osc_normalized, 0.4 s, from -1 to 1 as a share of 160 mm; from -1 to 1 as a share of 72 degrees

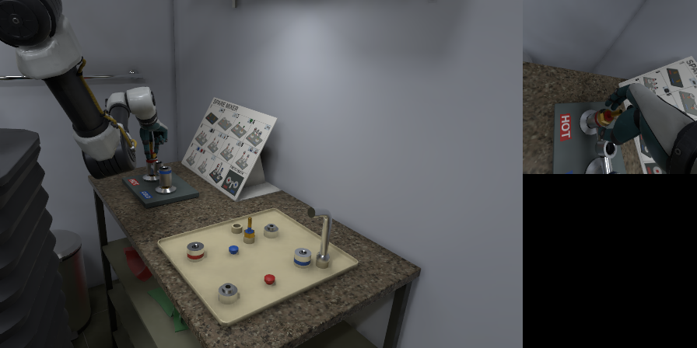R 544 -371 117, -1 -1 -100, 95 -31 -1, 43, tips 15 17 124, 24 76 125, 6 75 125, -10 40 66, -22 40 59. Base. Camera -697 -352 512, 89 -30 -36, -30 -95 5

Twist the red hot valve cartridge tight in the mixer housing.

[-0.002, -0.001, 0.000, -0.001, -0.001, 0.597, 0.15, -0.002, 0.018, 0.000, 0.000, -0.020, 0.000, 0.000, -0.016, -0.003, 0.000, 0.000, 0.000, 0.005, -0.007, 0.004, 0.000, 0.000, 0.000]
